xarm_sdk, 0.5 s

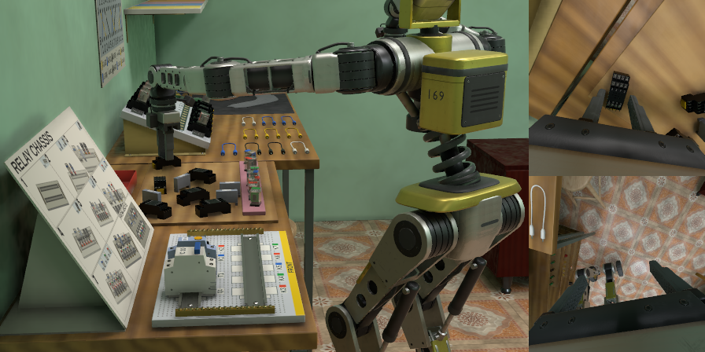R 384 -243 204, 0 0 -100, 0 -100 0, 110. L 574 410 46, 0 0 -100, -100 10 0, 41. Base. Camera -1078 1248 515, 79 -55 -28, -58 -82 -1
right.set_servo_cartesian([384.2, -242.6, 203.8, -180.0, 0.0, -0.1])
right.set_gripper_position(850)
left.set_servo_cartesian([574.0, 410.3, 45.7, 179.9, 0.2, -95.6])
left.set_gripper_position(317)
base.move(0.0, 0.0, 0.0)

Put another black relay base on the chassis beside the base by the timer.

right.set_servo_cartesian([384.3, -242.6, 203.8, -180.0, 0.0, -0.1])
left.set_servo_cartesian([573.9, 409.7, 33.1, 180.1, -0.2, -95.6])
base.move(0.0, 0.1, 0.0)
